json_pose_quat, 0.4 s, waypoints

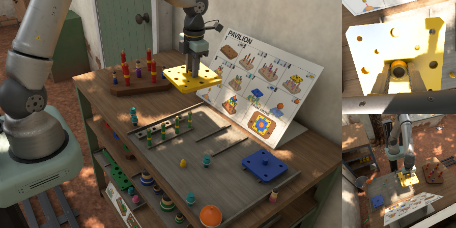R 559 -46 1065, 0 0 -100, -12 -99 0, 30. Base. Camera -2 -743 1533, 46 67 -59, 83 -56 0
{"arm": {"position": [0.559, -0.046, 1.065], "rotation": [0.002, 0.998, -0.061, -0.001], "gripper": 0.030}, "base": [0.000, 0.000, 0.000]}

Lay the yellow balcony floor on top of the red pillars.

{"arm": {"position": [0.550, 0.108, 1.066], "rotation": [-0.001, 0.993, -0.115, -0.001], "gripper": 0.020}}
